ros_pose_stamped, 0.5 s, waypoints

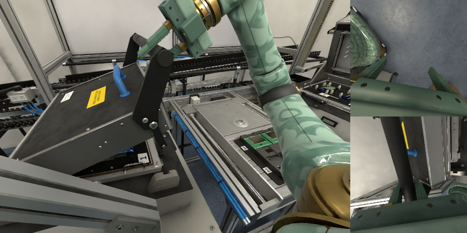R 455 -235 1209, 38 70 -61, -23 -57 -79, 29. L 40 473 559, 0 0 -100, 27 96 0, 110. Base. Head -42 33. Camera 183 -60 1276, 62 -56 -54, -67 -74 0
right_pose: {position: {x: 0.4550, y: -0.2350, z: 1.2089}, orientation: {x: -0.876, y: 0.190, z: -0.125, w: 0.424}}
right_gripper: {position: 0.0289}
left_pose: {position: {x: 0.0396, y: 0.4730, z: 0.5588}, orientation: {x: -0.134, y: -0.991, z: -0.001, w: 0.001}}
left_gripper: {position: 0.1100}
base: {forward: 0.0000, left: 0.0000, turn_left: 0.000}
head: {pan: -0.732, tilt: 0.576}

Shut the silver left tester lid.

right_pose: {position: {x: 0.4387, y: -0.2839, z: 1.1019}, orientation: {x: -0.889, y: 0.189, z: -0.116, w: 0.401}}
right_gripper: {position: 0.0249}
left_pose: {position: {x: 0.0404, y: 0.4733, z: 0.5587}, orientation: {x: -0.134, y: -0.991, z: -0.001, w: 0.002}}
head: {pan: -0.729, tilt: 0.576}
